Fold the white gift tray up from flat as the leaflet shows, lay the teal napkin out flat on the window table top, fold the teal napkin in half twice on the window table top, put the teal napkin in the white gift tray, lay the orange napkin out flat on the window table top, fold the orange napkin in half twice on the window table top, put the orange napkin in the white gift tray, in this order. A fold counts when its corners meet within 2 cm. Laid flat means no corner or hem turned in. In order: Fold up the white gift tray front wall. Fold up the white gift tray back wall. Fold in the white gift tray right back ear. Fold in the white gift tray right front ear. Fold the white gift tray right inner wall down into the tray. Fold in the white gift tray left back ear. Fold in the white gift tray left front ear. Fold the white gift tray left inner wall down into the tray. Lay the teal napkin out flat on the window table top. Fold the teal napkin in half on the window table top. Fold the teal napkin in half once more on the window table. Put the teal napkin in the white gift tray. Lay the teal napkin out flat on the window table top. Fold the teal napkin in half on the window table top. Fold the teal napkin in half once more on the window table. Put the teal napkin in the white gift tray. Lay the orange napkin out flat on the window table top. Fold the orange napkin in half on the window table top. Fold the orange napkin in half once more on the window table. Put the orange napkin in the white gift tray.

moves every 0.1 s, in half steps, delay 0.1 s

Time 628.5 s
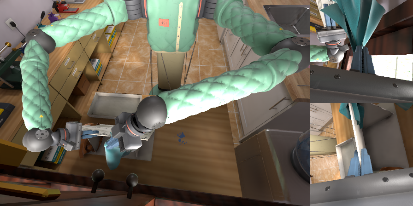C557 R421654313561572533489549414003e353596417 L451614287427564477530500405002e608580353

L503470503
L504464502
L504468502e482500497
L504482502
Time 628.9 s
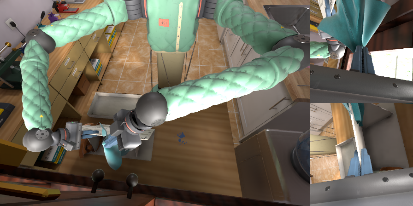C557 R421654313561572534489549414003e353596417 L452609287427564477530500405002e608579353

hold
hold
hold
hold
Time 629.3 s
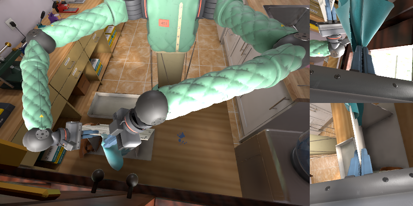C557 R421654313561572534489549414003e353596417 L452608287427564477530500405002e608577353

hold
hold
hold
hold
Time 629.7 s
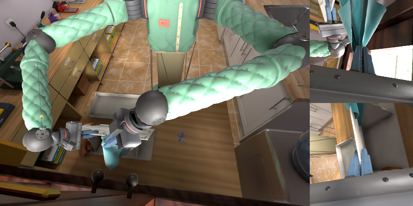C557 R421654313561572534489549414003e353596417 L452608287427564477530500405002e608577353

hold
hold
hold
hold
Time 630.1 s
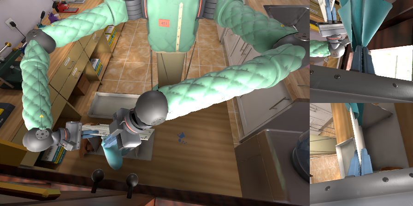C557 R421654313561572534489549414003e353596417 L452608287427564477530500405002e608577353

hold
hold
hold
hold
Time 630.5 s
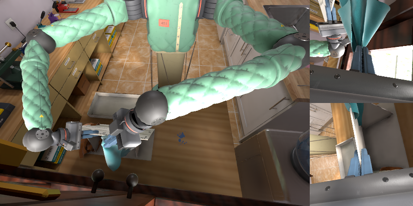C557 R421654313561572534489549414003e353596417 L452608287427564477530500405002e608577353

hold
hold
hold
hold
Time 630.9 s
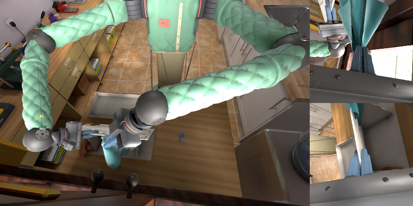C557 R421654313561572534489549414003e353596417 L452608287427564477530500405002e608577353

hold
hold
hold
hold
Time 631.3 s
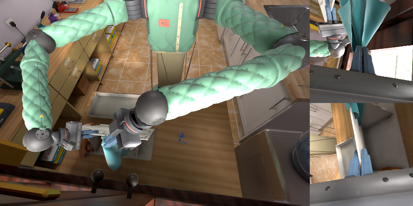C557 R421654313561572534489549414003e353596417 L452608287427564477530500405002e608577353

hold
hold
hold
hold
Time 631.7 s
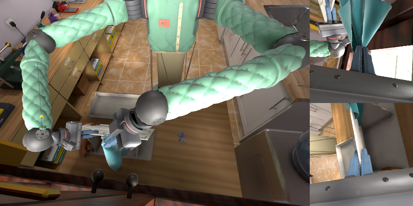C557 R421654313561572534489549414003e353596417 L452608287427564477530500405002e608577353

hold
hold
hold
hold
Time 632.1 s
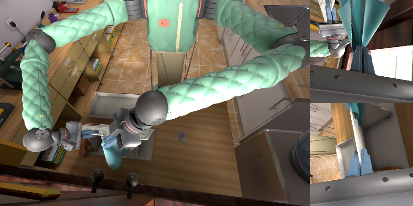C557 R421654313561572534489549414003e353596417 L452608287427564477530500405002e608577353

hold
hold
hold
L498460506
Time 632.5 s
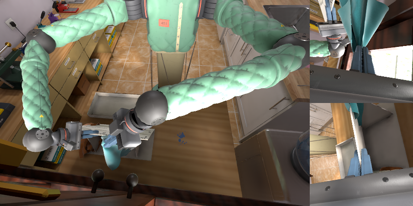C557 R421654313561572534489549414003e353596417 L452608287427564477530500405002e608577353

L494432509
L494444509e474488496
hold
L504492502
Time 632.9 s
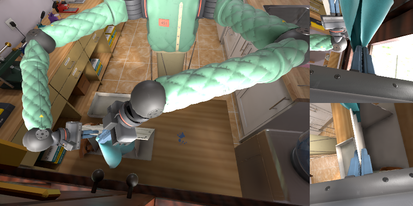C557 R421654313561572534489549414003e353596417 L450599288427564477530500405002e606573354

hold
hold
L504474506
L504446510
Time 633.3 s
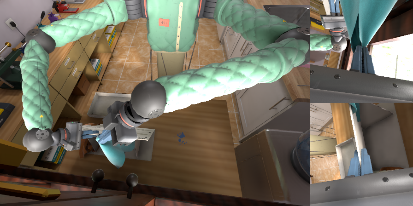C557 R422654313561572533489549414003e353596417 L451599288427564477530500405002e606573354

L503448510e481490499
L501474507
L503490503
hold
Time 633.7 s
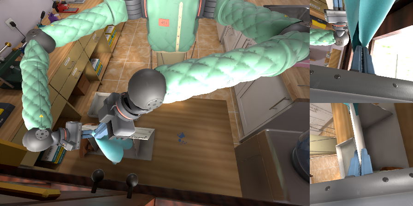C557 R421654313561572534490549414003e353596417 L450592289427564477530500405002e606569354

hold
L505468509
L505442515
L503450514
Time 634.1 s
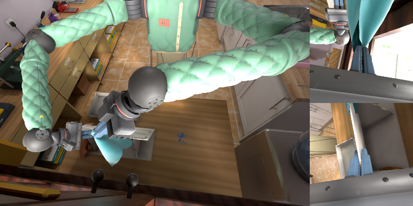C557 R422654313561572533489549414003e353596417 L451588290427564477530500405002e606568355

hold
hold
hold
hold
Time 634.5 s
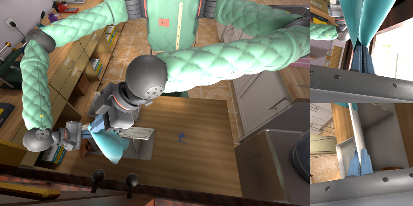C557 R421654313561572534490549414003e353596417 L451584291427564477530500405002e606566355

hold
L501468509e479494498
L501442513
L502452512
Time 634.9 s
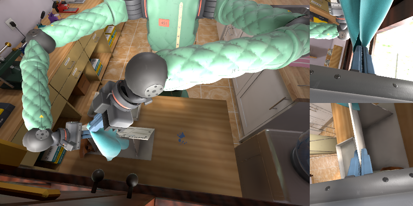C557 R421654313561572534490550414003e353596417 L450580291427564477530500405002e606565356

L504482506
hold
L504498500
hold
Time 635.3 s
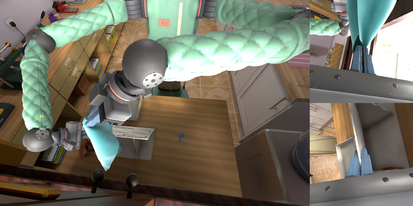C557 R421654313561572534490549414003e353596417 L451577292427564477530500405002e606562356

hold
hold
hold
hold
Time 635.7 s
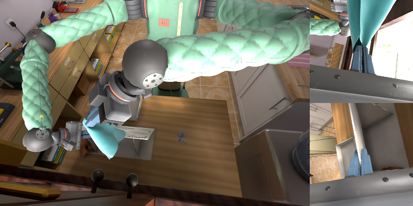C557 R421654313561572534490549414003e353596417 L450577292427564477530500405002e606562356

hold
hold
hold
hold
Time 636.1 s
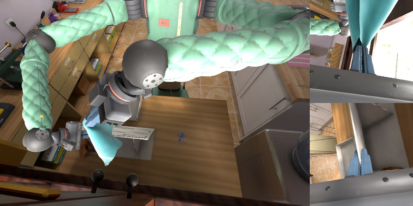C557 R421654313561572534490549414003e353596417 L450577292427564477530500405002e606562356

hold
hold
hold
hold
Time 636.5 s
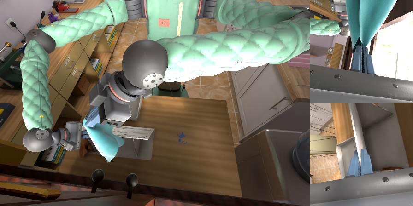C557 R421654313561572534490549414003e353596417 L450577292427564477530500405002e606562356

hold
hold
hold
hold
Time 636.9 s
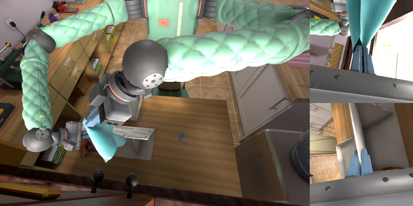C557 R421654313561572534490549414003e353596417 L450577292427564477530500405002e606562356

hold
hold
hold
hold
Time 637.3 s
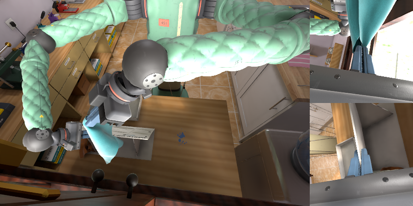C557 R421654313561572534490549414003e353596417 L450577292427564477530500405002e606562356

hold
hold
hold
hold
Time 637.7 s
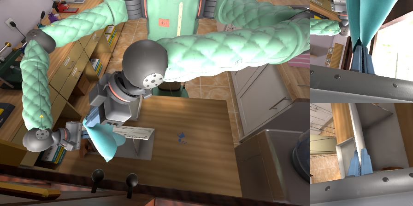C557 R421654313561572534490549414003e353596417 L450577292427564477530500405002e606562356

hold
hold
hold
hold
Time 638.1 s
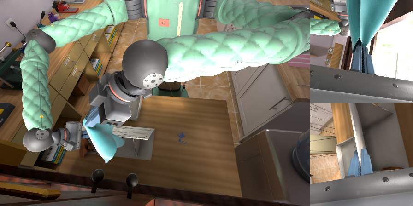C557 R421654313561572534490549414003e353596417 L450577292427564477530500405002e606562356

hold
hold
hold
hold
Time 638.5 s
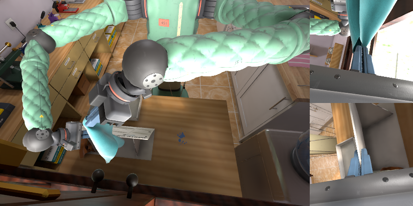C557 R421654313561572534490549414003e353596417 L450577292427564477530500405002e606562356

hold
hold
hold
hold
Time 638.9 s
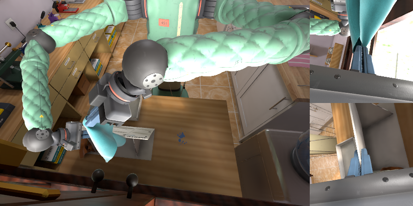C557 R421654313561572534490549414003e353596417 L450577292427564477530500405002e606562356

hold
hold
R504498502500500500525 L519498508502500496500
R500494500500500500527 L538498513503502493500
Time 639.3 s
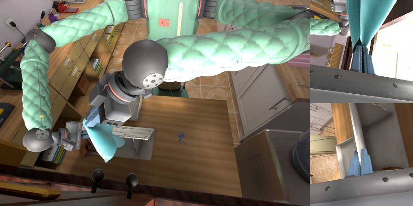C557 R421654313561572534490549414003e353596417 L451577292427564477530500405002e606562356

R489482495 L557498519502502490500e522500505
R477464488500500500518 L566500524503502486500
R466444482498502499500 L570498529504502484500
R467434486497504497504e512484486 L572500531504504484500e529496509
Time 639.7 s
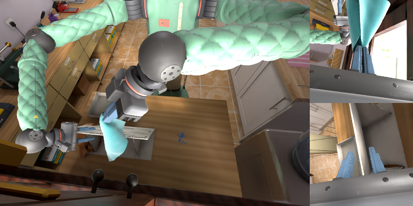C557 R418649311561572534490550414033e353595416 L462577296432571479529499404002e613560359

R496440516489510491500 L572500529504504484500
R528452548482516486503 L572498529504502484500
R545458566477518482500 L570496529502502484500
R548460567477520482503 L571498527502502484500e528496511
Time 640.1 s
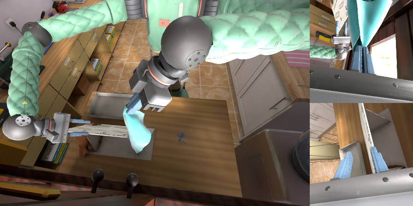C557 R418638316568570521485542410040e347592425 L477578302440578482527499404002e623557363

R547460564477520482500 L572502525504504484500
R546462562478520480500 L572502525504504484500
R560476554480520481500e473514562 L568510523504502484500e521498511
R576492548481518484500 L563518526505502483500
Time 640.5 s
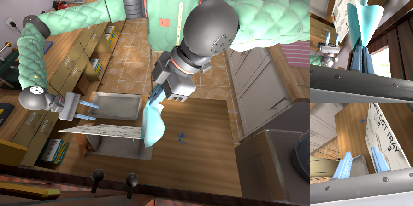C557 R428631329579562499476529407043e336595445 L492579307449585485525498403002e633555367

R587498542481518484500 L558528528506502481500
R590500539481518484500 L554538533504504480500
R588502538481518484500 L552542532504504480500e509502504
R590502539479518483500 L551544534506504479500
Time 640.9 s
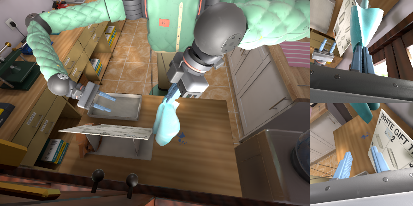C557 R445631337584551480467519408043e332597455 L504586313461591489522497402002e639554370

R592502539479518483500e499514502 L553544534506504479500
R590502539481516484500 L554544533504502480500
R591502541480516485500 L556544533504502480500
R586502539482516486500 L552544532504504480500
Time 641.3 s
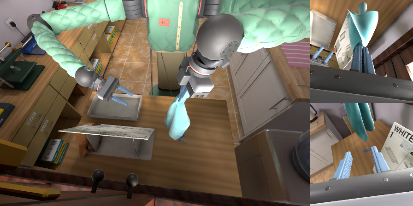C557 R464632345585537463457510410043e331599458 L515596319475597493520498402002e644554373

R566498529486514488500 L540532525504504484500
R544500520490508492500 L526518517504502491500
R534498516493506495500 L517512511503500493500e493500497
R536498517493504495500 L515512510501500492500
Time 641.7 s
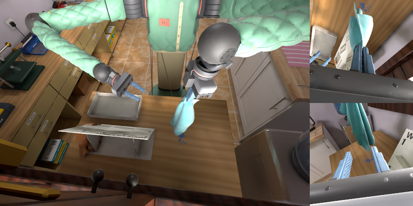C557 R476633351584526453450505414043e333597455 L522603324485599496517499402002e647555374

R536496517493504495500 L516510513500502494500
R534500516493506495500e523438453 L521510513500502494500
R550498520490510494500 L530520516502502490500
R565502531487512490500e545446421 L539530522503502486500
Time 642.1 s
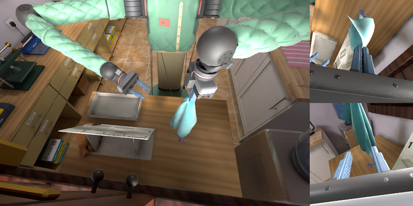C557 R482633353583520448446502416043e336583448 L525606326490599497516498401002e648554375

R562504529489512491500e536494433 L539530522503502486500
R547502523490510492500e525526448 L531522519503502488500
R526498515493506495500 L516510513
Re507516483
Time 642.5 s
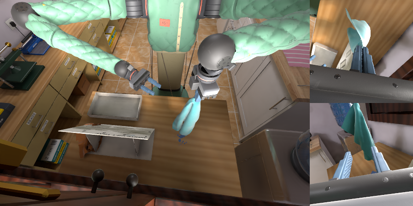C557 R494634358579510440440499420043e343577436 L532612329499600499515499401002e650555376

L500496504501500498500
L501496503
hold
hold
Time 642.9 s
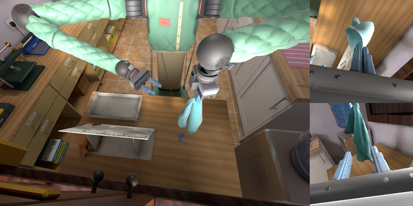C557 R494634359579510440440499420043e343578434 L532612330500600499515499401002e650555376

R504496502
R504496502
R506496502 L503498503
R506496502
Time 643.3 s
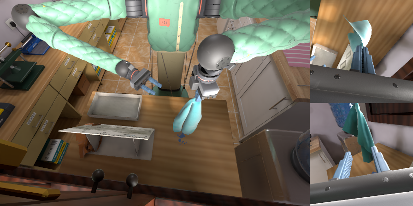C557 R494633359579510440440499420043e344578434 L532612330500600499515499401002e651555376

hold
hold
hold
hold
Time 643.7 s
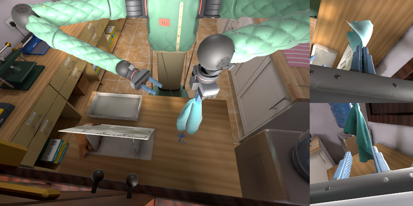C557 R494633358579510440440499420043e344577434 L532612330500600499515499401002e651555377

hold
hold
hold
hold
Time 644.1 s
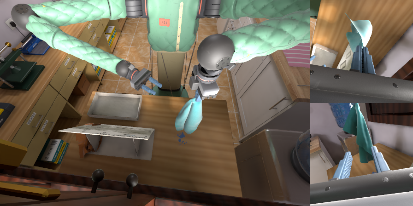C557 R494633358579510440440499420043e344577434 L532612330500600499515499401002e651555377

hold
hold
hold
hold
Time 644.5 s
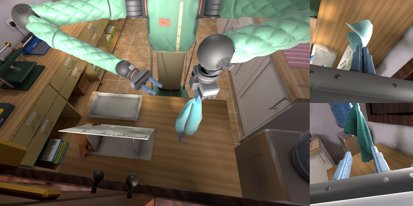C557 R494633358579510440440499420043e344577434 L532612330500600499515499401002e651555377

hold
hold
hold
hold
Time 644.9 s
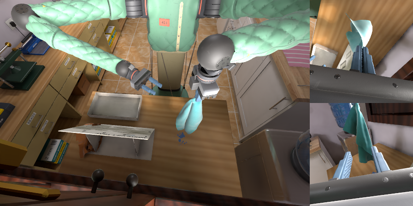C557 R494633358579510440440499420043e344577434 L532612330500600499515499401002e651555377

hold
hold
hold
hold
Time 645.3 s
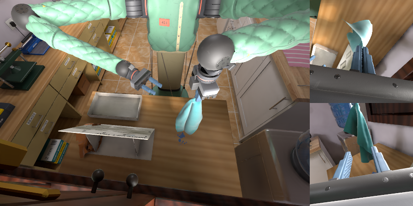C557 R494633358579510440440499420043e344577434 L532612330500600499515499401002e651555377

hold
hold
hold
hold
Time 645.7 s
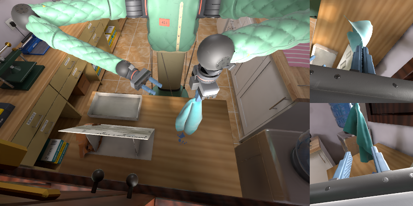C557 R494633358579510440440499420043e344577434 L532612330500600499515499401002e651555377

hold
hold
hold
hold
